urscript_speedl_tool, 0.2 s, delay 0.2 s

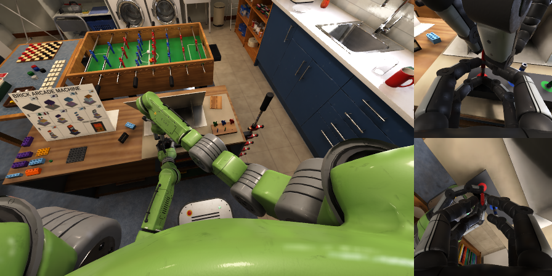R -226 658 384, 0 100 0, 34 0 94, 14, tips 18 -15 147, 18 15 146, -18 15 147, -18 -15 146. L -241 716 378, -30 34 89, 95 0 31, 4, tips 18 10 146, 18 -10 146, -18 -7 146, -18 5 146. Base. Camera 1546, 0 87 49, 100 0 0

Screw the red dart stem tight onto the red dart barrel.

speedl(in_tool([-0.002, 0.000, 0.002, 0.00, 0.00, 0.00]), a=5) # right
rq_move(247) # right
set_thumb([0.000, 0.022, 0.000]) # right
set_index([0.000, -0.018, 0.001]) # right
set_middle([0.000, -0.018, 0.000]) # right
set_ring([0.000, 0.015, 0.001]) # right
speedl(in_tool([0.000, 0.000, 0.000, 0.00, 0.00, 0.00]), a=5) # left
rq_move(255) # left
set_thumb([0.000, 0.000, 0.000]) # left
set_index([0.000, 0.000, 0.000]) # left
set_middle([0.000, 0.000, 0.000]) # left
set_ring([0.000, 0.000, 0.000]) # left
set_base([0.000, 0.000, 0.00])
